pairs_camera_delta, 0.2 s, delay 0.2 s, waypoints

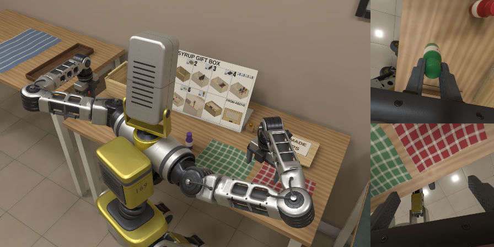R 275 164 1247, 1 74 67, 68 49 -55, 110. L -440 -110 1630, 0 74 67, 51 -58 63, 23. Base. Camera 1150, 0 -74 -67

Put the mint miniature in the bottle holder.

R: position x=+0 y=+0 z=+1 | L: position x=+51 y=-61 z=-7 rotation rx=-0.3 ry=+0.4 rz=+0.4 grip=-23 | base forward=+0 left=+0 turn_left=+0.0
